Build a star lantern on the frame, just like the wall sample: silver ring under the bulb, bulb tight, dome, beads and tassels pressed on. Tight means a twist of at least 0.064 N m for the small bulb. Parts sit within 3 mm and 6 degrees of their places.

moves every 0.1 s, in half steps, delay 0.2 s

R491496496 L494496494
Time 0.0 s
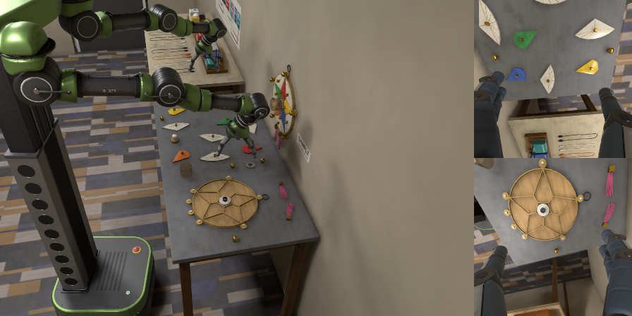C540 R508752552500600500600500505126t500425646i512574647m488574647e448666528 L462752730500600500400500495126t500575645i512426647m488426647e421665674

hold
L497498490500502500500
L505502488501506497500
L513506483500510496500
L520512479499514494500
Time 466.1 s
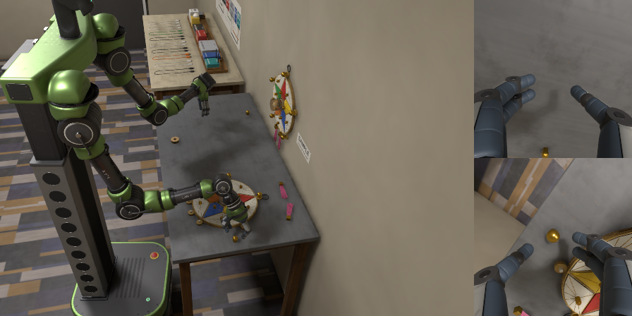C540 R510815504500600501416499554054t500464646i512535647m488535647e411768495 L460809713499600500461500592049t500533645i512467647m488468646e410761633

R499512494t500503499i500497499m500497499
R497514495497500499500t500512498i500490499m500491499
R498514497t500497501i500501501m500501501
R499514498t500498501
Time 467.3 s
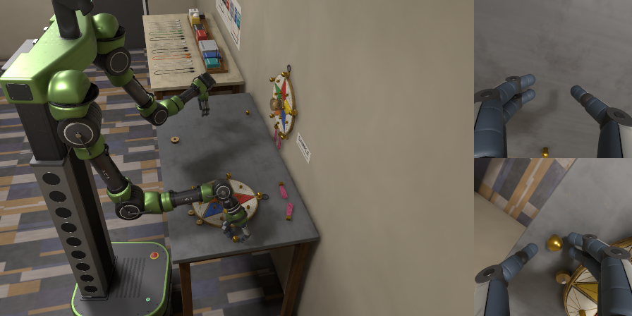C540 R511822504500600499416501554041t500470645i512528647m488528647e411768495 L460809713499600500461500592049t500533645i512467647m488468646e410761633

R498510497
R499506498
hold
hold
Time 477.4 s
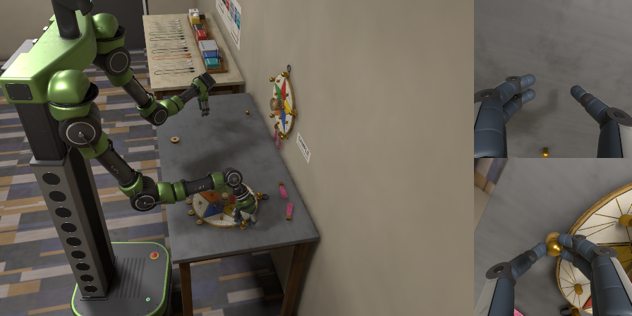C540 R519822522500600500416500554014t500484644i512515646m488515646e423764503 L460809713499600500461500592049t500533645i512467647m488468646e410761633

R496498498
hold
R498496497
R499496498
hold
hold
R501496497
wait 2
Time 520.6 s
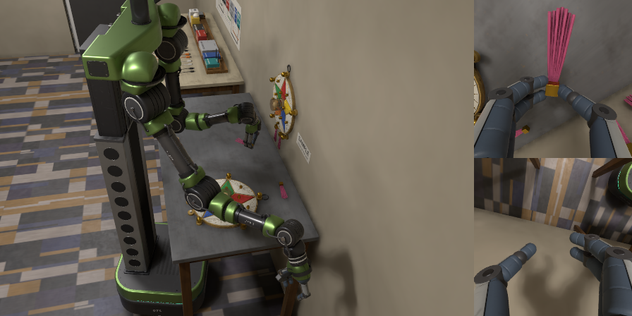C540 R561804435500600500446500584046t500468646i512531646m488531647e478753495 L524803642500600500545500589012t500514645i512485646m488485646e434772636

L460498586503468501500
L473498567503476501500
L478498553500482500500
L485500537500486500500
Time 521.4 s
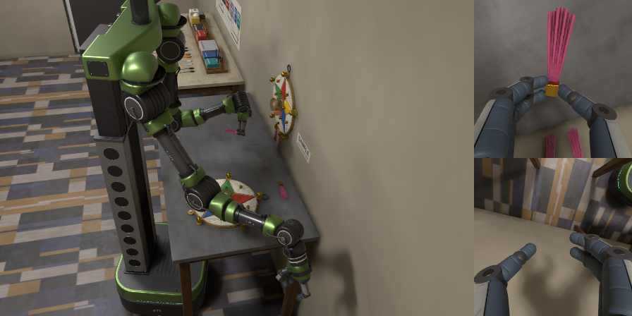C540 R561804435500600500446500584046t500468646i512531646m488531647e478753495 L515803661500600501523499597012t500514645i512485646m488485646e429771635

L495498508500498500500
hold
L498500501
hold
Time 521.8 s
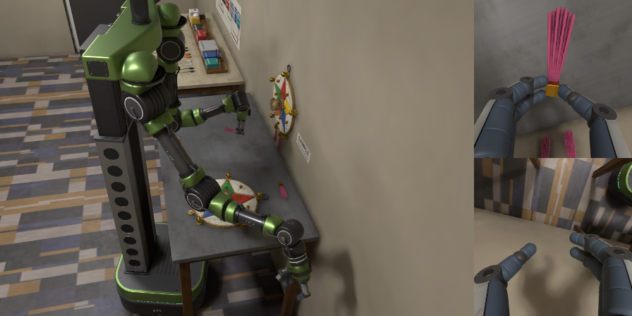C540 R561804435500600500446500584046t500468646i512531646m488531647e478753495 L515803662500600501521499598012t500514645i512485646m488485646e429771635

hold
hold
L498500501t500487495m500513495
L500502500
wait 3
R499498526500494500500t500505500i500496500m500496500
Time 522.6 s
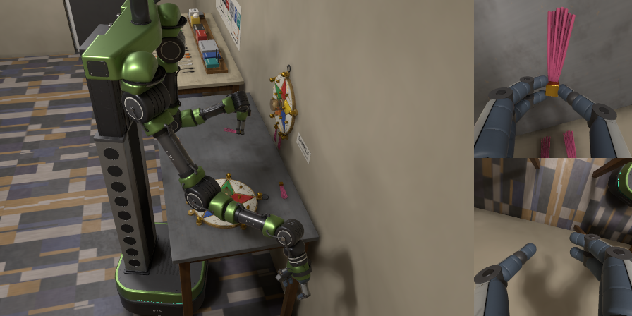C540 R561804435500600500446500584046t500468646i512531646m488531647e478753495 L515803662500600501521499598012t500514645i512485646m488485646e429771635

R498498552500488500500t500506500i500495500m500495500
R499500584500482500500m500495500
R497500604500478500500t500502499i500499500m500499500 L497498502
R497500620500476500500t500506498i500496499m500496499
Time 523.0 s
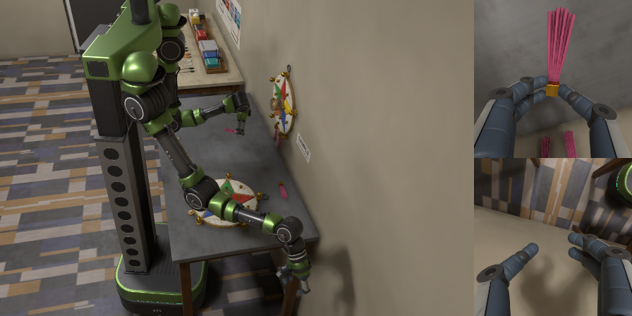C540 R562804444500600500440500580037t500473646i512527646m488527647e476755499 L515803662500600501521499598012t500514645i512485646m488485646e429771635

R497502628500474500500t500501500i500498500m500498500
R499504631500474500500t500505499i500497499m500496499 L498500501
R500506630500474500500t500498501i500500501m500500501
R500504626503474501500
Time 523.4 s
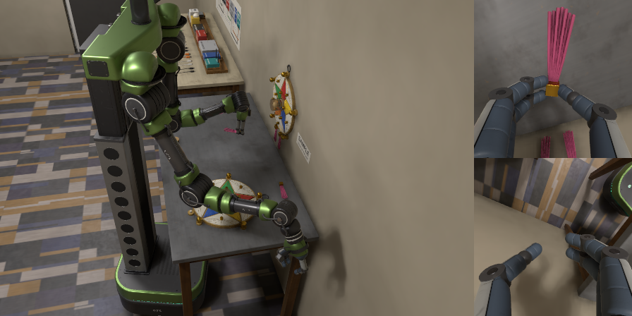C540 R561805466500600499428501570031t500476645i512525646m488524646e470761509 L515803662500600501521499598012t500514645i512485646m488485646e429771635

R497502625503474501500
R498502622503474501500
R499504624500474500500
R502506625500474500500
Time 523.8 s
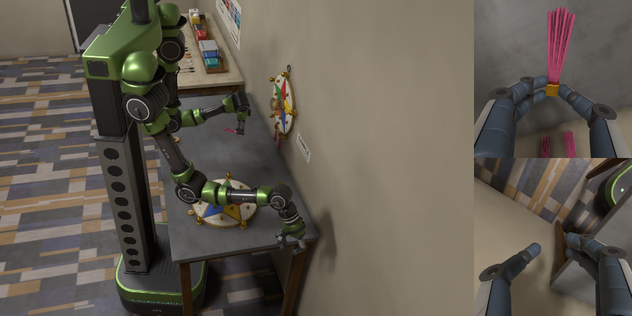C540 R562805485500600500419500559034t500474646i512525647m488525647e465765516 L515803662500600501521499598012t500514645i512485646m488485646e429771635

R499510628500474500500
R499508628502474499500
R497506628503474501500
R497500628503474501500
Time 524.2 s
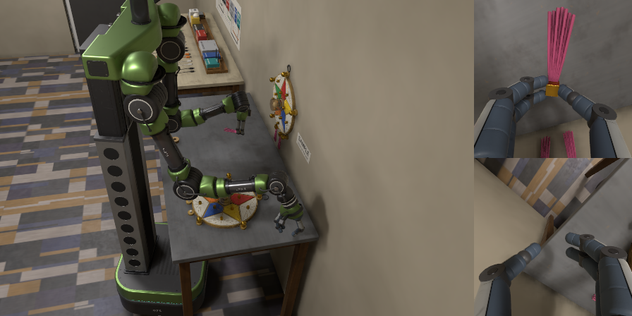C540 R562807506500600499411501546034t500474646i512525647m488525647e461766523 L515803662500600501521499598012t500514645i512485646m488485646e429771635

R495496629501474502500
R496496630500474500500
R498496629502474499500
R500498630502474499500
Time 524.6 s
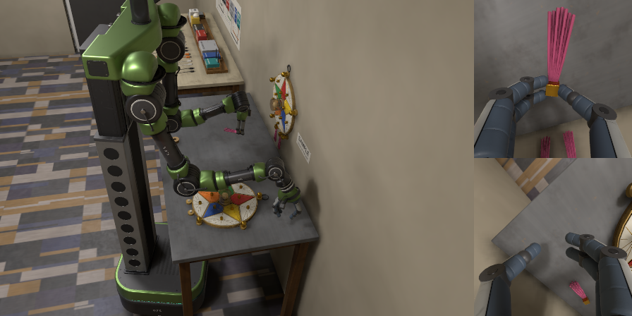C540 R561807532500600499405500530034t500474646i512525647m488525647e460767528 L515803662500600501521499598012t500514645i512485646m488485646e429771635

R501502627503474501500
R501504623503474501500
R499506619502474499500
R497506620502474499500
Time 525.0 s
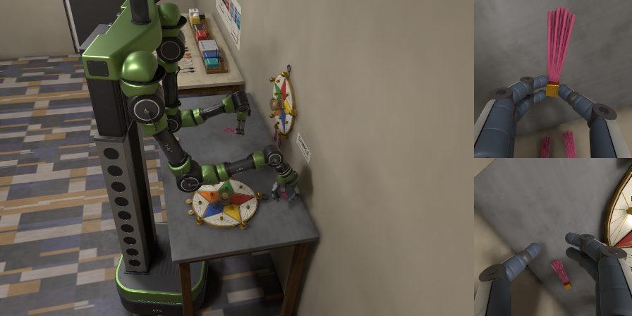C540 R562807554500600500401500514034t500474646i512525647m488525647e462766533 L515803662500600501521499598012t500514645i512485646m488485646e429771635

R498506622500474500500
R501506623500474500500
R502508617500474500500
R504512605502476499500
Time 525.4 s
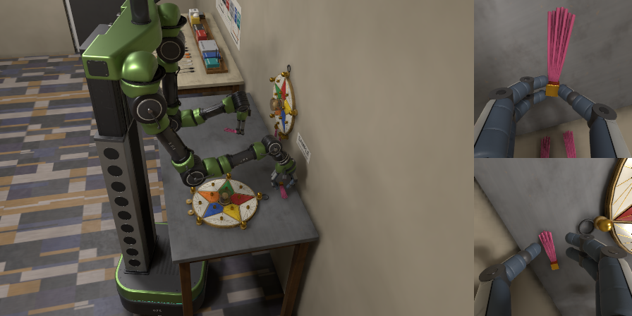C540 R562809575500600499400500499034t500474646i512525647m488525647e465764540 L515803662500600501521499598012t500514645i512485646m488485646e429771635

R504516586503480501500
R501528557
R501534532502494499500
R498536513
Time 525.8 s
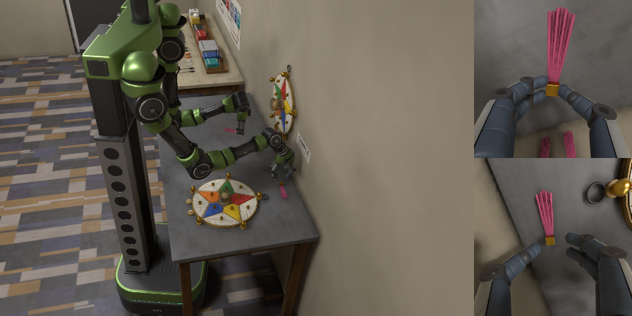C540 R563813589499600499401499488034t500474646i512525647m488525647e469761546 L515803662500600501521499598012t500514645i512485646m488485646e429771635

R498528504
R497516499
hold
hold
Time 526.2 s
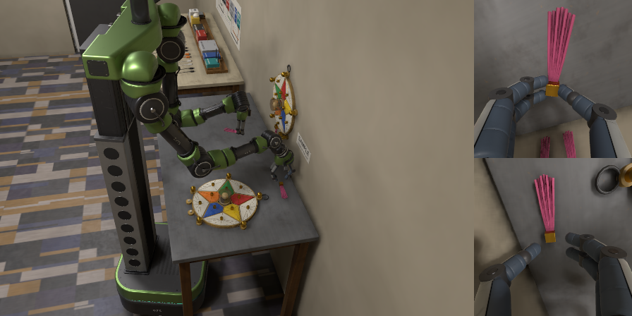C540 R563817590500600500401500488034t500474646i512525647m488525647e469760547 L515803662500600501521499598012t500514645i512485646m488485646e429771635

hold
hold
hold
R498500497
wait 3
Ri500499500m500499500
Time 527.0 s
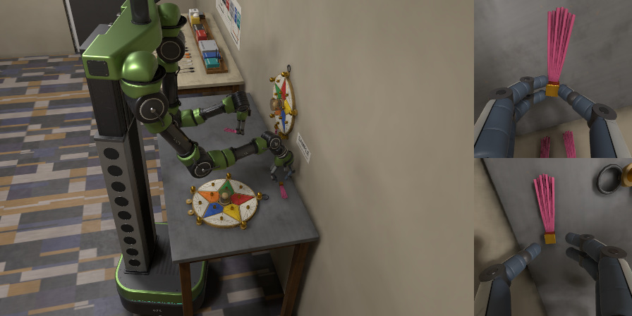C540 R563818590500600500401500488034t500474646i512525647m488525647e469761546 L515803662500600501521499598012t500514645i512485646m488485646e429771635

R499502498
R502506499
R502510499
R503512501
R500512500
R500510500
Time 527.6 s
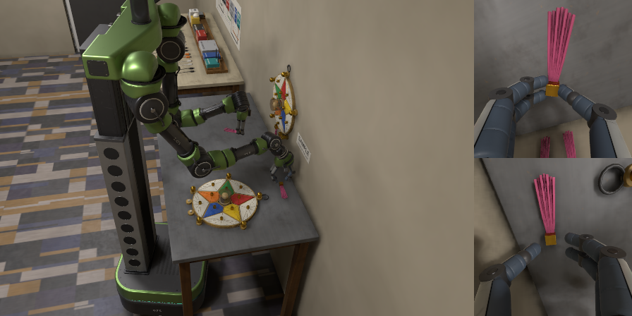C540 R563819590500600500401500488033t500474646i512524647m488524647e470760547 L515803662500600501521499598012t500514645i512485646m488485646e429771635

R497512499
R497512499
R498512501
R498512501
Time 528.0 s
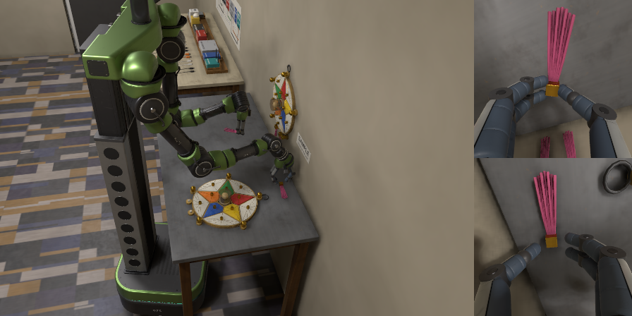C540 R563821590500600500401500488033t500474646i512524647m488524647e470760547 L515803662500600501521499598012t500514645i512485646m488485646e429771635

R498512501
R500510500
R500506500
R499504498
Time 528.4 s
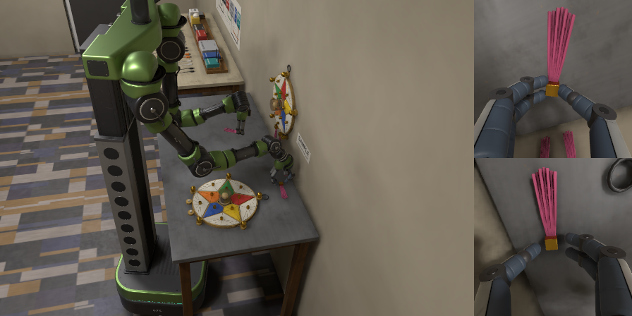C540 R563824590500600500401500488033t500474646i512524647m488524647e470760547 L515803662500600501521499598012t500514645i512485646m488485646e429771635

R498502497
hold
hold
hold
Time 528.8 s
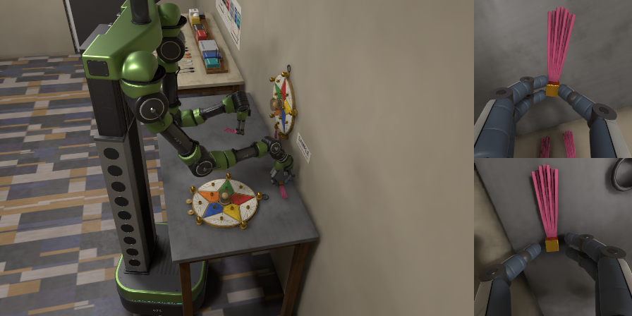C540 R564825590500600500401500488033t500474646i512524647m488524647e470760547 L515803662500600501521499598012t500514645i512485646m488485646e429771635

hold
R499500498
R501500497
R501502497
hold
R499502498
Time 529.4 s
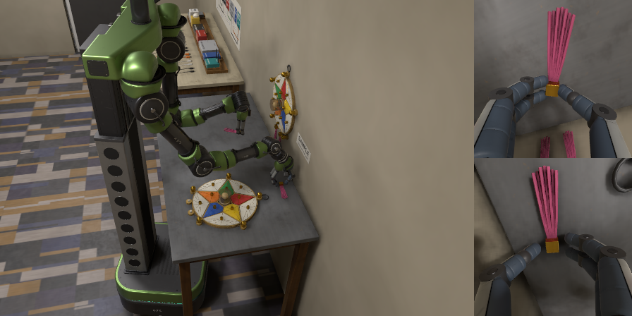C540 R564825590500600500401500488033t500474646i512524647m488524647e471760547 L515803662500600501521499598012t500514645i512485646m488485646e429771635

R500500500
hold
Lt500487495m500514494
hold
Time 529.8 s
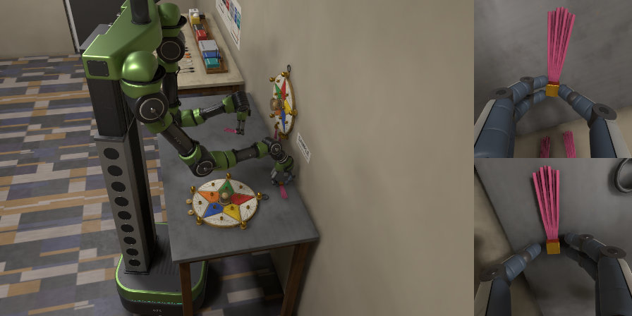C540 R564825590500600500401500488033t500474646i512524647m488524647e471760547 L515803662500600501521499598012t500514645i512485646m488485646e429771635

hold
R497500499t500505500i500494500m500494500
hold
Rt500505500i500494500m500494500
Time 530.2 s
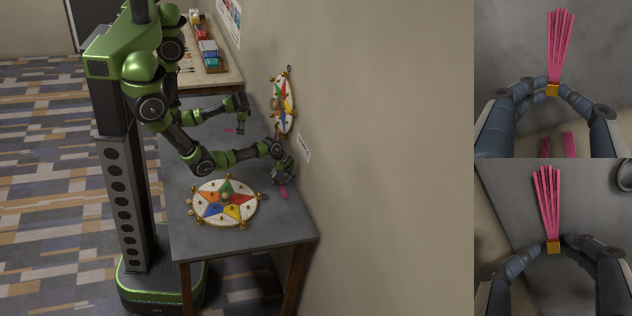C540 R564825590500600500401500488029t500476646i512522647m488522647e471760547 L515803662500600501521499598012t500514645i512485646m488485646e429771635

Rt500505500i500494500m500494500
Rt500505500i500494500m500494500
Rt500505500i500494500m500494500
Rt500505500i500494500m500494500
